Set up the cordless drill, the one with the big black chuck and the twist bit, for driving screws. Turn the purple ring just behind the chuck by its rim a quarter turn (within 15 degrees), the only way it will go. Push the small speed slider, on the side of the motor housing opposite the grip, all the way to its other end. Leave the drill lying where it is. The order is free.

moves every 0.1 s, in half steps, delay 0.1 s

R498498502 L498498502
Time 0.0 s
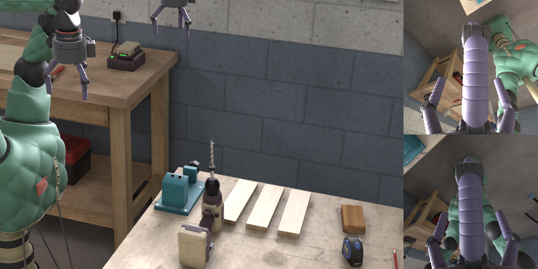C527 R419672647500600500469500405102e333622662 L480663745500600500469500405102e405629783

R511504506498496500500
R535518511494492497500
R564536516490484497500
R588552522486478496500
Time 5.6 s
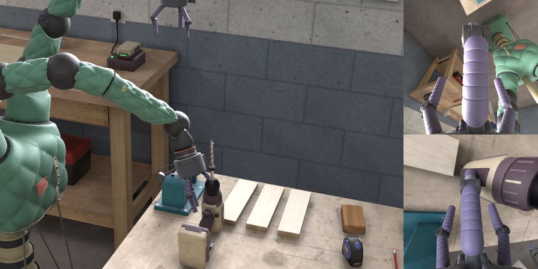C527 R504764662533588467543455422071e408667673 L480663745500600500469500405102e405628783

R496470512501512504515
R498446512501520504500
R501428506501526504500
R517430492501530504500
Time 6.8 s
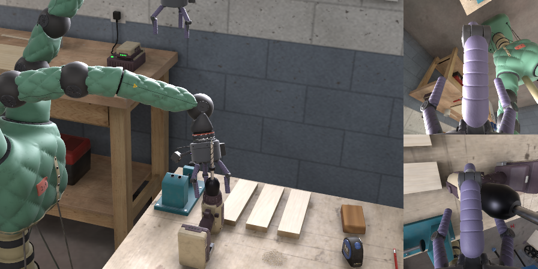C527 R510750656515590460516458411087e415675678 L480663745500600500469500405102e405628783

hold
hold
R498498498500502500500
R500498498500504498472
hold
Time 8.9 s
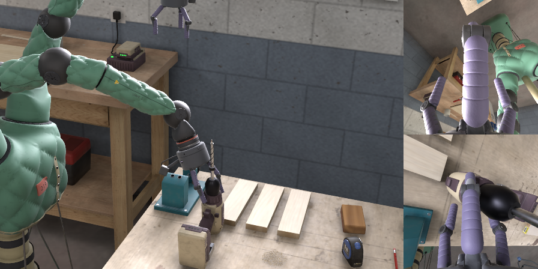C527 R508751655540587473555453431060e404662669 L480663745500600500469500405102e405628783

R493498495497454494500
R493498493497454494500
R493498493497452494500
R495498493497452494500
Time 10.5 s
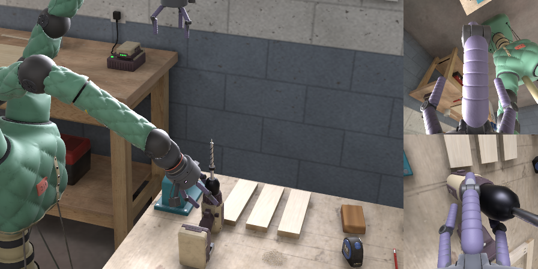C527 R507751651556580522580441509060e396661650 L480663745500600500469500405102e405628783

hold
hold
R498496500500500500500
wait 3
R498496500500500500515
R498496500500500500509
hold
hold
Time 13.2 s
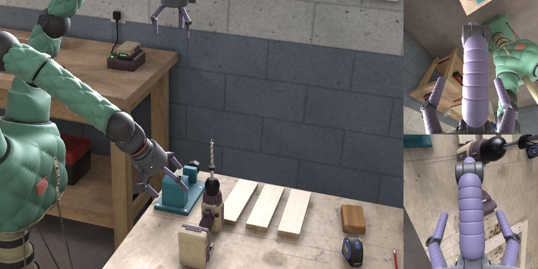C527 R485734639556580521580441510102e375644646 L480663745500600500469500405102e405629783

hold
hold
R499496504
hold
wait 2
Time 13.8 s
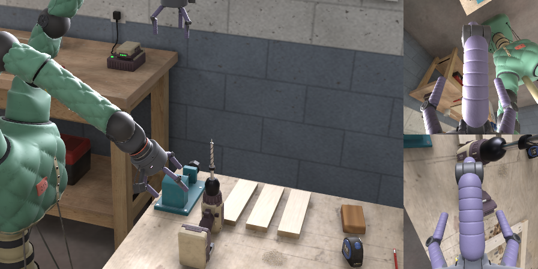C527 R485734639556580521580441510102e375644646 L480663745500600500469500405102e405628783

hold
hold
hold
hold
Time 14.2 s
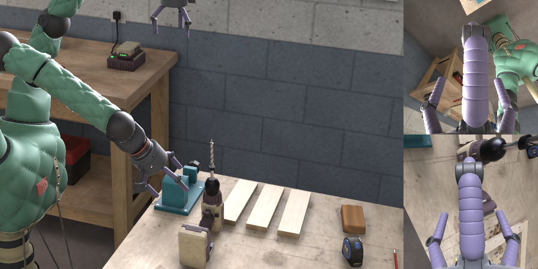C527 R485734639556580521580441510102e375644646 L480663745500600500469500405102e405628783

hold
hold
hold
hold
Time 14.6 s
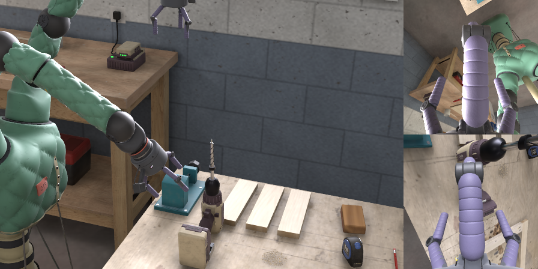C527 R485734639556580521580441510102e375644646 L480663745500600500469500405102e405628783

done
